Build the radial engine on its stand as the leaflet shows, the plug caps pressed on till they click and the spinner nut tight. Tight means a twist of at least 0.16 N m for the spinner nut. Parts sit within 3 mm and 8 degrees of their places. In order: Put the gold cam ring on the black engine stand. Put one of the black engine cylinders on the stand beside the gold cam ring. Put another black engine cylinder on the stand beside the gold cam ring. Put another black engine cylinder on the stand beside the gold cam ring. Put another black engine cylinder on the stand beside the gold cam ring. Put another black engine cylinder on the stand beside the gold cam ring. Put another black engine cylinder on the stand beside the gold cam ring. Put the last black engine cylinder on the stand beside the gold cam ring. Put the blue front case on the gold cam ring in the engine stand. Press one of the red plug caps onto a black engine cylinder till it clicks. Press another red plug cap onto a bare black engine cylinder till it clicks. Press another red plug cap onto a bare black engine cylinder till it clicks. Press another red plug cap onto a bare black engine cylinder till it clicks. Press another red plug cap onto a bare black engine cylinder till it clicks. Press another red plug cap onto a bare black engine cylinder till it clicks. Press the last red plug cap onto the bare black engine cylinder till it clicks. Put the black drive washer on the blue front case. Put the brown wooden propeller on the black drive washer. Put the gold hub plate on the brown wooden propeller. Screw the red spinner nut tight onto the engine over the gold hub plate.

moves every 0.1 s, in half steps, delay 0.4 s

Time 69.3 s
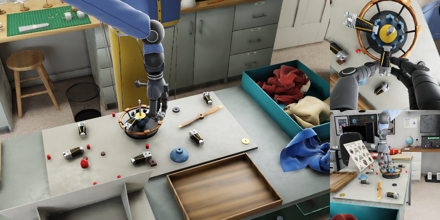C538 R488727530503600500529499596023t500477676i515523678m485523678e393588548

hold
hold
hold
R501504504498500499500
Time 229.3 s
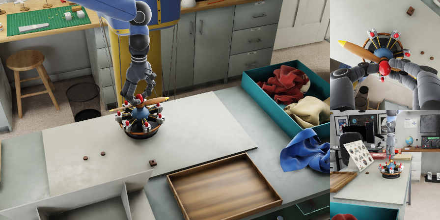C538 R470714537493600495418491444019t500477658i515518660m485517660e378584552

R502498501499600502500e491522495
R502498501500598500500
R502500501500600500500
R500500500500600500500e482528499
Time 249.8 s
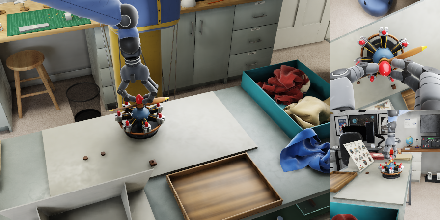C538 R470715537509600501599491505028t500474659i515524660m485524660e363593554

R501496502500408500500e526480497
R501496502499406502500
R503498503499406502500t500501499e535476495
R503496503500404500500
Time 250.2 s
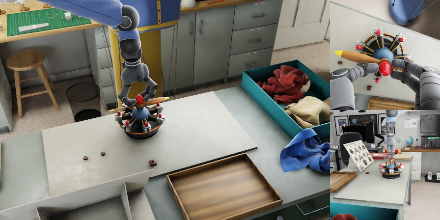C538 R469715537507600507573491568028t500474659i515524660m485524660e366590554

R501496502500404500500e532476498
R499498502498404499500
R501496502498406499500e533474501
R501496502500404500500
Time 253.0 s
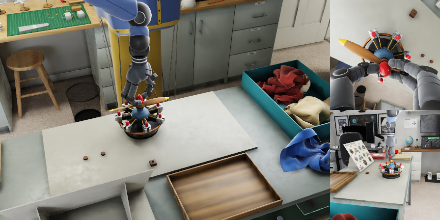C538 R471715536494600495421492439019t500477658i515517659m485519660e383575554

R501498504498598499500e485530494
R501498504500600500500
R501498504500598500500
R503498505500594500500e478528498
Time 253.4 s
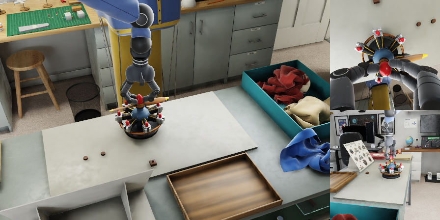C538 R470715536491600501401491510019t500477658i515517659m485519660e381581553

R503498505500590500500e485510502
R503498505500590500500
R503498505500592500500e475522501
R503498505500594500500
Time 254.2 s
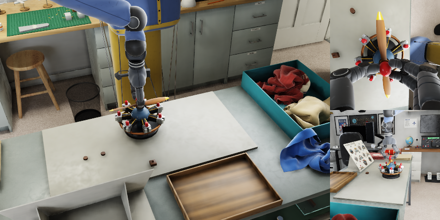C538 R469715536500600509499491600019t500477658i515517659m485519660e371590553

R503498503500590500500
R503498503500590500500
R504498501500592500500e483520502
R504498501500592500500
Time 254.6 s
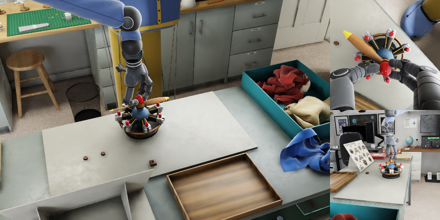C538 R469715537506600507566491575019t500477658i515517659m485519660e365595554

R504498501500592500500e492516500
R504498501500592500500
R504498501500590500500e499512498
R502498501500588500500
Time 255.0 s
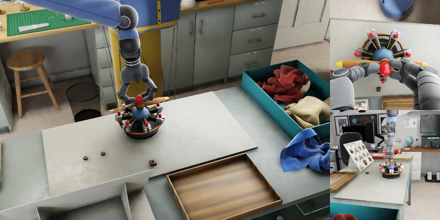C538 R469715537509600502599491514019t500477658i515517659m485519660e362599554

R502498501500588500500e507508496
R502498501500588500500
R502498501500584500500
R502498501500556500500e507506496
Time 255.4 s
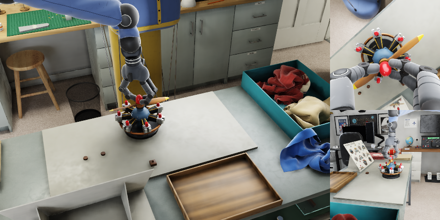C538 R470715537508600496585491448019t500477658i515517659m485519660e362601553

R502498501500522500500
hold
hold
Rt500508496i500494498m500492497
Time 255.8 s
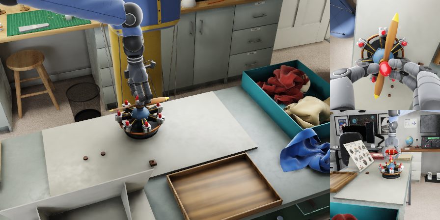C538 R470715537504600492537491408019t500477658i515517659m485519660e365602552

Rt500501499i500499499m500499499e499490502
R500498500t500499500i500501500m500501500
Rt500497500i500503500m500503500
Rt500497500i500504500m500504500
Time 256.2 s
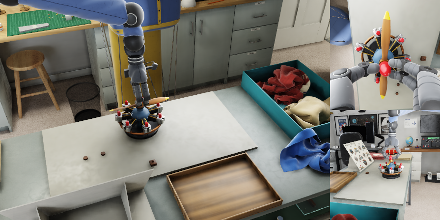C538 R470715537503600492533491406019t500477658i515517659m485519660e365602552

hold
Ri500502500
R501496504
R501496504500486500500e501484504
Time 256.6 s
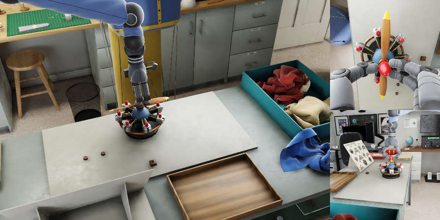C538 R470715537503600492533491406025t500474658i515519659m485522660e365600552

R501496502500452500500t500501500i500502500m500501500e496476507
R501496502500424500500t500502501
R501498502500414500500e484496506
R499498502500410500500
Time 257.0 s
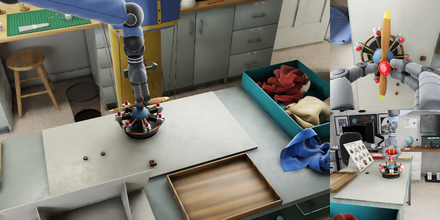C538 R470715537504600492537491408027t500473658i515521659m485523660e365598553

R501496502500410500500i500501500e488494505
R501498502500410500500
R501496502500410500500e499494502
R501496502500412500500
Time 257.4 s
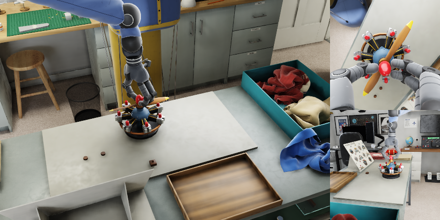C538 R470715537507600496585491447027t500474659i515523660m485524660e363596554

R501496502500416500500
R501498502500416500500
R501498502500412500500t500500499
R501498502500410500500
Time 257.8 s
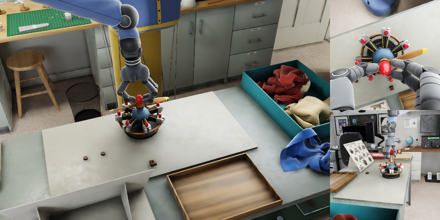C538 R470715537509600502599491513028t500474659i515524660m485524660e363593554

R501498502500408500500e519482497
R501498502500406500500
R501496502500406500500
R501496502498406499500e530476498
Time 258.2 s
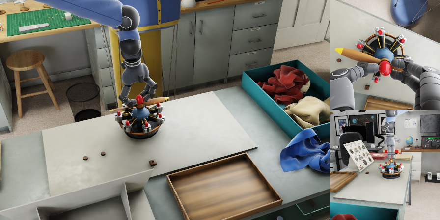C538 R469715537506600507569491572028t500474658i515524660m485524660e366592554

R501496502498406499500
R501496502499404502500
R501498502499402502500e536474497
R503498503500400500500
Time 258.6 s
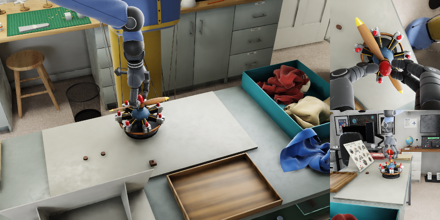C538 R470715536501600509504491600028t500474658i515524660m485524660e372586553

R503496503500400500500e526470503
R501496504500402500500
R501496504498406499500t500502501i500498501m500497500
R501496502498436499500t500505501i500496501m500495500e514484504
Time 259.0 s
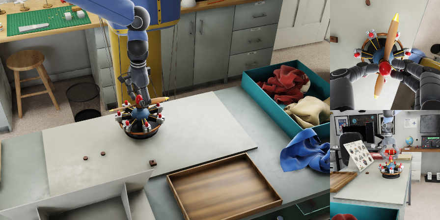C538 R470715536494600507435491575028t500474658i515524660m485524660e380580553

R499498502500476500500i500495500m500495500
R499498502500496500500t500499500i500495500m500495500
Ri500498500m500498500
Rt500505497i500497498m500497498
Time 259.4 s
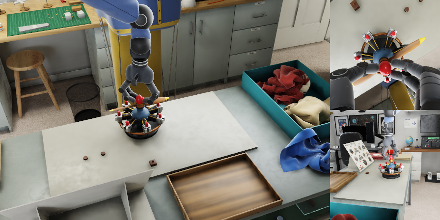C538 R470715536492600502403491521024t500476659i515522660m485522660e384574554

Rt500512494i500493496m500493496
Rt500517491i500489494m500489494
R501496502500502500500t500515492
R501496504500534500500t500516492i500488495m500488494
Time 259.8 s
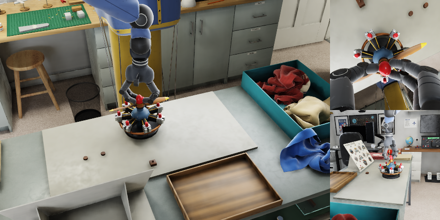C538 R470715536492600501402491518021t500475659i515519660m485519660e384574554

R501496504500574500500
R499498504500594500500e479530494
R499498504500598500500
R501498504500598500500
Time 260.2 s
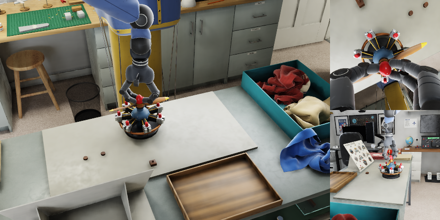C538 R470715536492600502405491529019t500477658i515518660m485519660e384575554

R501498504500598500500e472534497
R501498504500598500500
R501498504500598500500
R503498505500598500500e467532501
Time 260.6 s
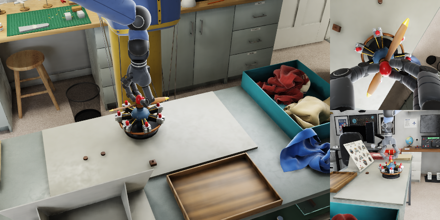C538 R470715536495600507448491585019t500477659i515518660m485519660e378582553

R503498505500594500500
R503498505500592500500
R503498505500594500500e475528501
R503498503500592500500
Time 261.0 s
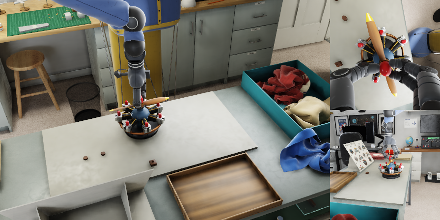C538 R469715536502600509520491597019t500477659i515518660m485519660e371588553

R503498503500584500500e479520503
R503498503500578500500
R503498503500576500500
R504498501500576500500e492516500
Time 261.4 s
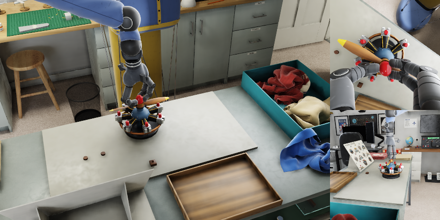C538 R469715537507600506579491561019t500477659i515518660m485519660e365593554

R504498501500576500500
R502496499500572500500i500491495m500485493e494510500
R501496496499546502500
Rt500516492i500494497m500482492
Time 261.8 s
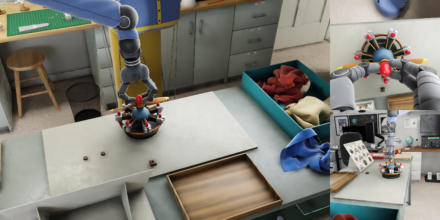C538 R469715538509600501599491507018t500477659i515516660m485520660e362596554

R502496494500504500500
Ri500496498
R499496496500506500500t500515493
R500496494499532502500t500514493i500497498m500482492
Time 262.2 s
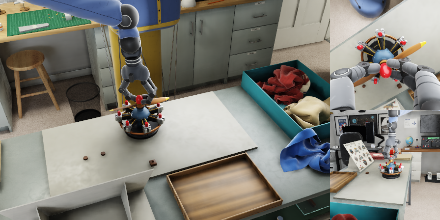C538 R470716538508600498596491473016t500478658i515512658m485521661e362597554

R500496494499556502500
R499496496499542502500t500513493i500498498m500483492
Rt500511494m500483492
R494496498500504500500i500500499m500484492
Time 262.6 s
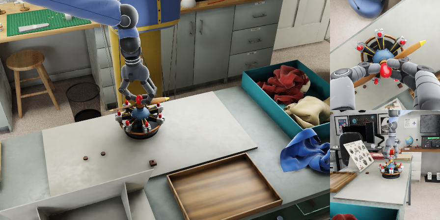C538 R470715538509600497593491464016t500479659i515512659m485522661e362598554

Rt500510495i500501500
Rt500507496m500487494
Rt500502499i500499500m500495498
Rt500499500i500500499m500499500
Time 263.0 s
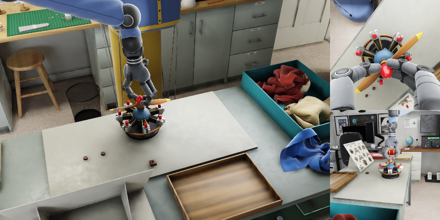C538 R471716538508600496585491448015t500480659i515512658m485523662e363599553

R496496499t500497500i500502500m500501500
Rt500496500i500503500m500502500
Rt500495500i500504500m500503500
Rt500492500i500515500m500507498
Ri500517500m500506497
Ri500517501m500502498
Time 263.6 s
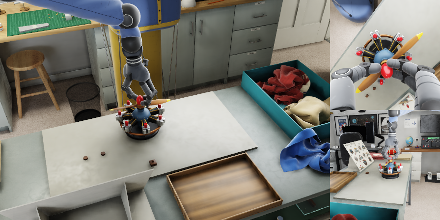C538 R470715538508600496584491447019t500478659i515514659m485526663e362599554

Ri500506501m500497499
R501492502t500496500i500502501m500499500e499494502
R503478503t500495500i500501500m500502500
R503460503i500501500
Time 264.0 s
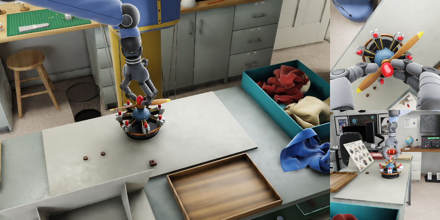C538 R470715537508600496584491447037t500471659i515528659m485532660e362599554

R501428502501500502500
R500400500503500505500t500498501i500503502m500503502e503444513
R502398501504500507500t500495508i500511515m500511515e518414517
R504412501506500510500t500482518i500513516m500513516e532400521
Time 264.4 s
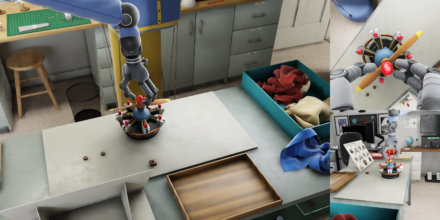C538 R470712537508600496584491447044t500466659i515533660m485532660e362596554

R506438502504500507500t500480515i500517512m500518512e535422518
R504462501503500505500i500511505m500512505e522452512
R499482502t500493502i500507502
Rt500499500
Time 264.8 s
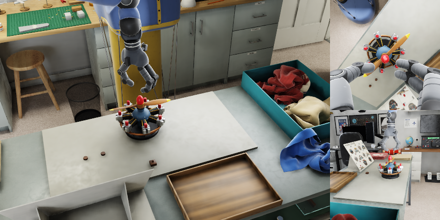C538 R470693537504600498584495447058t500461664i515541670m485541670e365578558

R501498502
hold
hold
hold
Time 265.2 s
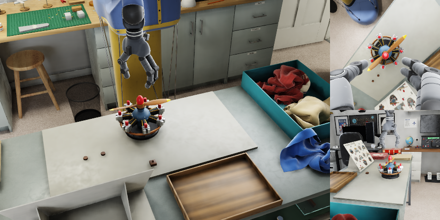C538 R470686537501600500585499447090t500443677i515555678m485555678e368572560

hold
hold
hold
hold
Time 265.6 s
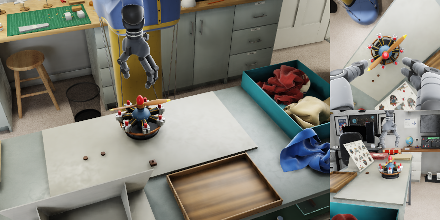C538 R470686537501600500585499447089t500443677i515555678m485555678e368572560

hold
hold
hold
hold
